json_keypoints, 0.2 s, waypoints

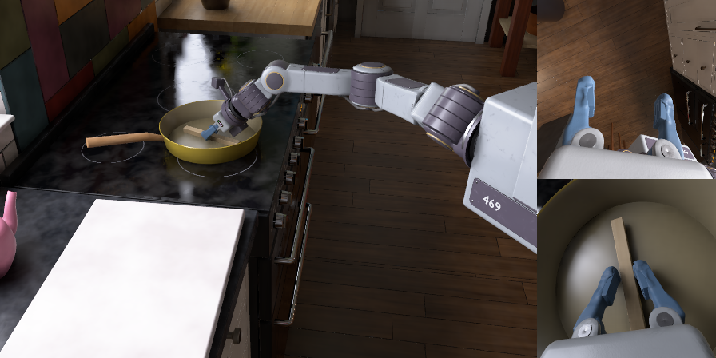R 253 -774 21, 35 -62 -70, -88 -48 -1, 17. L 312 367 298, 12 -7 -99, 23 -97 10, 72. Base. Camera 794 395 733, -43 -71 -55, -86 52 0
{"right": {"points": [211.3, -699.2, 104.8, 269.2, -765.1, 20.8, 236.9, -782.9, 20.6]}, "left": {"points": [297.2, 375.4, 417.1, 322.7, 322.2, 303.0, 301.4, 411.2, 293.8]}, "base": [0.0, 0.0, 0.000]}

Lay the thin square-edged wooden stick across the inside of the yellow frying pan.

{"right": {"points": [210.7, -699.6, 104.5, 275.6, -761.8, 20.8, 229.6, -787.3, 20.6]}, "base": [0.1, 0.1, 0.000]}
